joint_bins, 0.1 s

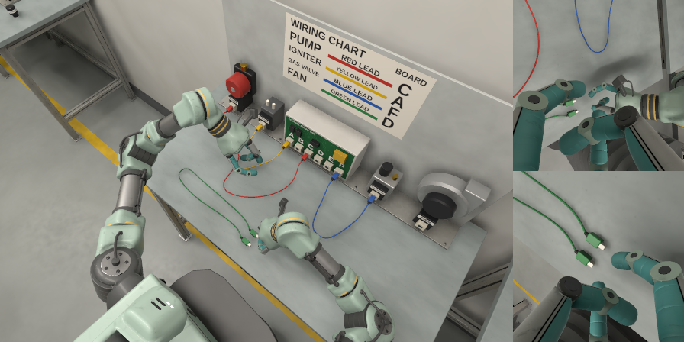R joints 67 9 -70 109 104 -104 -147, 398 124 945, -1 44 -90, 3 -90 -44, 36, tips 0 28 103, 22 12 146, -21 12 146. L joints 71 54 -35 110 139 -112 -153, 484 223 1148, 26 -58 -77, 34 -69 64, 35, tips 0 -29 102, 21 -12 147, -21 -12 147. Torso joints 376. Base. Camera 155 -128 1896, 35 39 -85, 71 -71 -3

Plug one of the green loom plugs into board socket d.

125 122 127 119 125 130 126 64 128 128 128 128 128 128 128 128 128 128 128 128 128 128 128 128 64 128 128 128 128 128 128 128 128 128 128 128 128 128
